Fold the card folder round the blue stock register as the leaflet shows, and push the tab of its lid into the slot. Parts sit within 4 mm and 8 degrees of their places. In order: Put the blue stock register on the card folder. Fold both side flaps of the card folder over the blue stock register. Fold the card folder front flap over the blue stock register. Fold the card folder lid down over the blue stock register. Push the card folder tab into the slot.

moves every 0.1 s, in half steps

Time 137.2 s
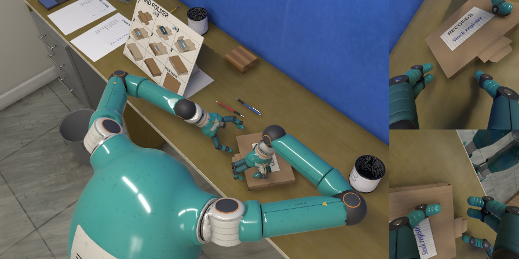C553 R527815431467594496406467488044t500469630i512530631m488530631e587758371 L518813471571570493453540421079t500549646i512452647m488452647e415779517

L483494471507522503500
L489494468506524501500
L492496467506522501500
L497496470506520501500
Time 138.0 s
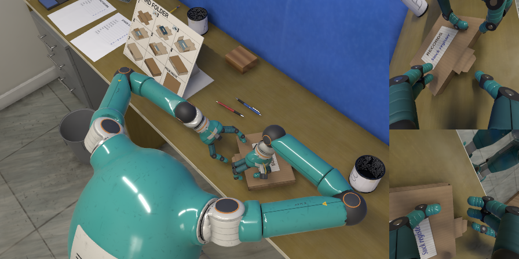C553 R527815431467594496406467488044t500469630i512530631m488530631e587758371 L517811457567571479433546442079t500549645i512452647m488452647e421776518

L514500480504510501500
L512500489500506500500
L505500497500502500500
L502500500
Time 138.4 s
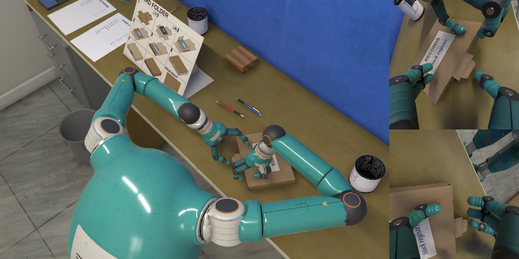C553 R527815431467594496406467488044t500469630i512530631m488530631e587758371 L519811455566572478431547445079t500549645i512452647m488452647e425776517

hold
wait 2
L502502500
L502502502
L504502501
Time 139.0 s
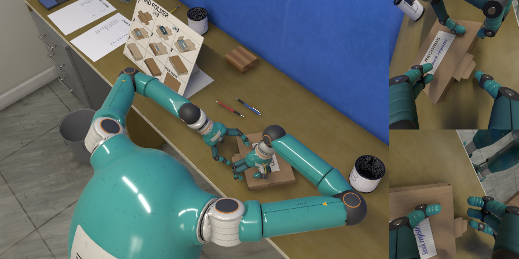C553 R527815431467594496406467488044t500469630i512530631m488530631e587758371 L519811455566572478431547445079t500549645i512452647m488452647e425776517

L506502501
L508504500
L509504502
L507502503
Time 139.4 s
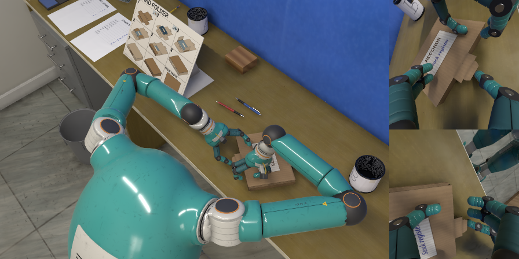C553 R527815431467594496406467488044t500469630i512530631m488530631e587758371 L521812455566572478431547445079t500549645i512452647m488452647e426777517

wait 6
Lt500500501
hold
hold
L502502500t500499500
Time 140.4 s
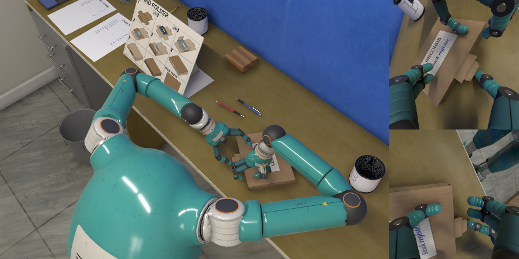C553 R527815431467594496406467488044t500469630i512530631m488530631e587758371 L521812455566572478431547445080t500549646i512452647m488452647e426777517

hold
L502504502
L502506502
L504506499
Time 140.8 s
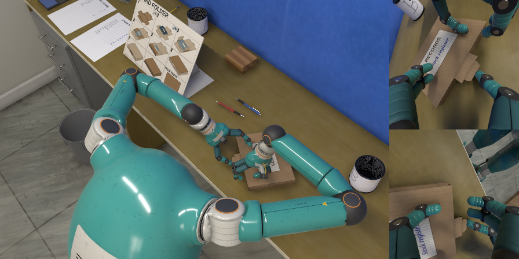C553 R527815431467594496406467488044t500469630i512530631m488530631e587758371 L521812455566572478431547445080t500549646i512452647m488452647e427777517

L504506499
L504506501t500498500
L506506501
L506506501
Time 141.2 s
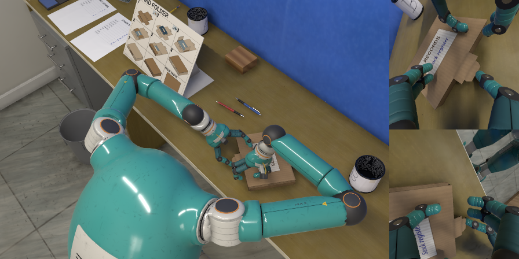C553 R527815431467594496406467488044t500469630i512530631m488530631e587758371 L522814455566572478430547445081t500550646i512452647m488452647e427778517

L506506501
L507506503t500497500
L509504502t500496500
L508502500
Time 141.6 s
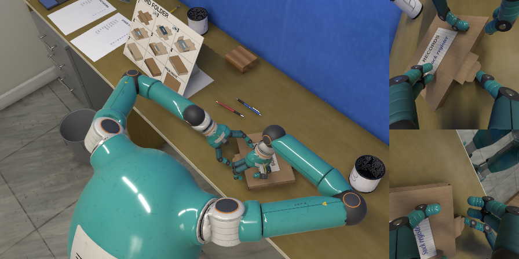C553 R527815431467594496406467488044t500469630i512530631m488530631e587758371 L523815456566572478430546445082t500551645i512452647m488452647e427779516

L508500500
L504500501
Lt500501500
hold
hold
Lt500501500
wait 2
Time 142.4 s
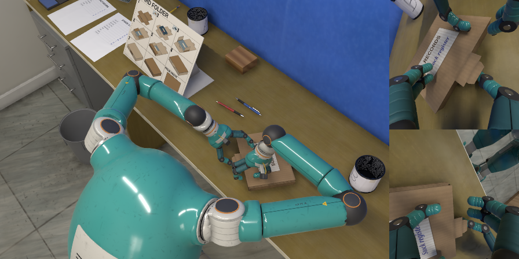C553 R527815431467594496406467488044t500469630i512530631m488530631e587758371 L524815456566572478431547445079t500548646i512452647m488452647e428779516

L498500500
L494500501498500500500
L490498500496496501500
L485496499494494501500
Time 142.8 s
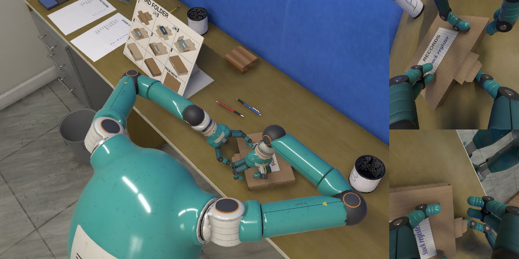C553 R527815431467594496406467488044t500469630i512530631m488530631e587758371 L522815456566572478432545443079t500548646i512452647m488452647e427779516

L482496500495494503500
L480496501493490504500
L482494502487484505500
L485490506481480506500e484496502
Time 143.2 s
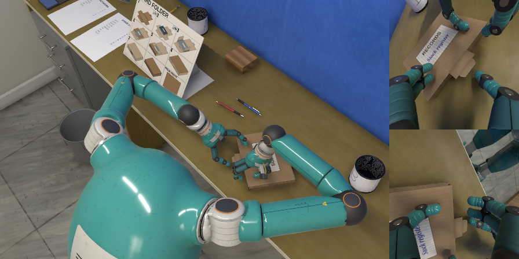C553 R527815431467594496406467488044t500469630i512530631m488530631e587758371 L518813456566572478436538433079t500548646i512452647m488452647e423779517

L487488505479476507500
L489488505477474507500
L491488506477472509500
L493488506477472509500
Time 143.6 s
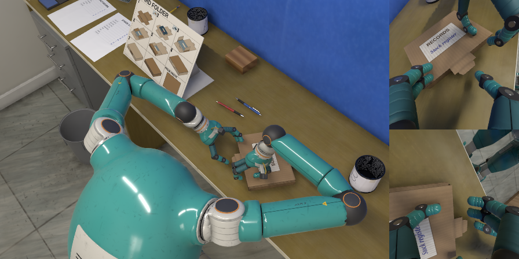C553 R527815431467594496406467488044t500469630i512530631m488530631e587757371 L516811457566572479448524418079t500548646i512452647m488452647e421779517

L495490503476474510500
L494490501475474508500
L494490501477472507500
L494490501477472509500
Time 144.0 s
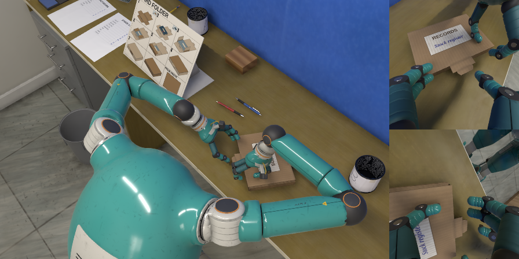C553 R527815431467594496406467488044t500469630i512530631m488530631e587757371 L514808458566573480467503405079t500548646i512452647m488452647e420781516

L497492503477472509500
L498494502477472509500
L498492502477472507500
L498492500475472508500
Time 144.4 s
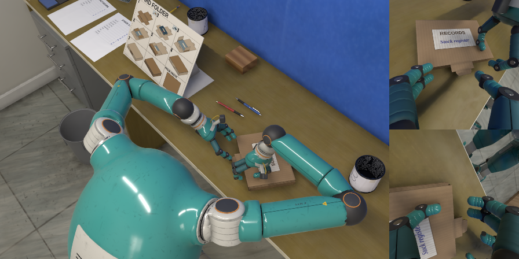C553 R527815431467594496406467488044t500469630i512530631m488530631e587757371 L514806458565573481489484402079t500548646i512452647m488452647e420783516

L498496500476474510500
L500498500477474509500
L502498500477472507500
L502498498477472507500e505508497
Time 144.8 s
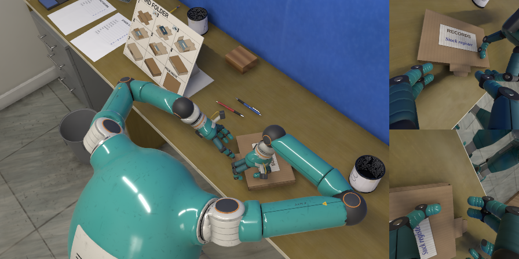C553 R527815431467594496406467488044t500469630i512530631m488530631e587757371 L513806458565574481510466406079t500548646i512452647m488452647e421786515

L502500500477472509500
L502500500477472509500
L502500498477472507500
L502500498477472507500
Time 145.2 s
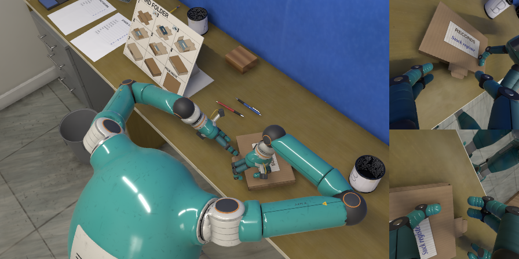C553 R527815431467594496406467488044t500469630i512530631m488530631e587757371 L514806458564575481532452418079t500548646i512452647m488452647e423788514

L502500498476474510500
L503500497476474510500
Rt500499500 L503500497477472507500
L502498500477472507500
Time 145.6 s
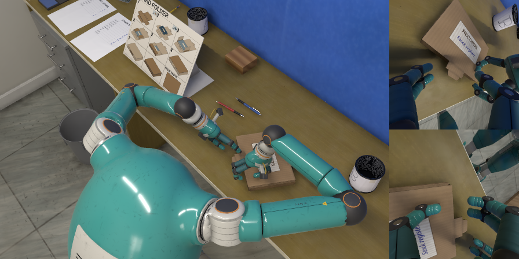C553 R527815431467594496406467488044t500469630i512530631m488530631e587757371 L514806457563575481550441436079t500548646i512452647m488452647e424792512

L503500497477472509500
L505502495477472509500
Rt500500501 L505504495477472507500
L505504495477474507500
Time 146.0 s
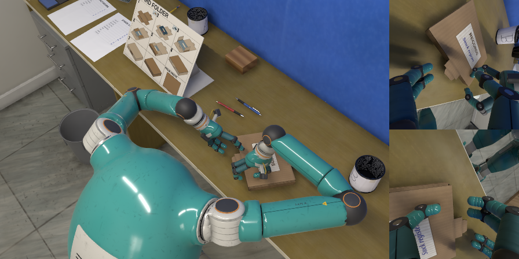C553 R527815431467594496406467488044t500469630i512530631m488530631e587757371 L515806456562576481565436460079t500548646i512452647m488452647e427795510

L507504494476474510500
L506504492476472510500
L506504492477472509500
L506504492477472507500
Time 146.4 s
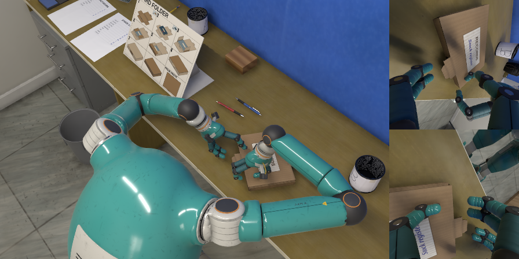C553 R527815431467594496406467488044t500469630i512530631m488530631e587757371 L516807454561576480575436486079t500548646i512452647m488452647e430799507

L506506492477472507500
L506508492477474509500
L509508494479476509500
L509508496481476506500
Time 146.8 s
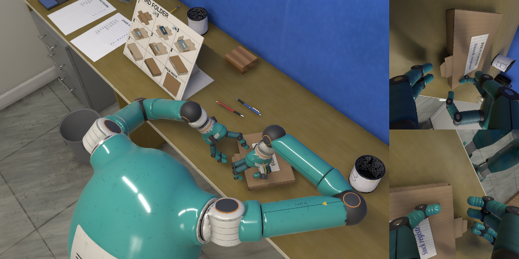C553 R527815431467594496406467488044t500469630i512530631m488530631e587757371 L518808453561577479579440512079t500548646i512452647m488452647e432804504

L509508496483480506500
L508508498485484506500
L506506499489486505500
L506506499493488504500
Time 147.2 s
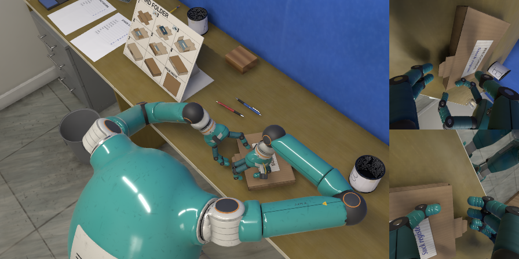C553 R527815431467594496406467488044t500469630i512530631m488530631e587757371 L519810452561577479579445528079t500548646i512452647m488452647e433807501

L504504499494492501500
L504502499496496501500
hold
hold
hold
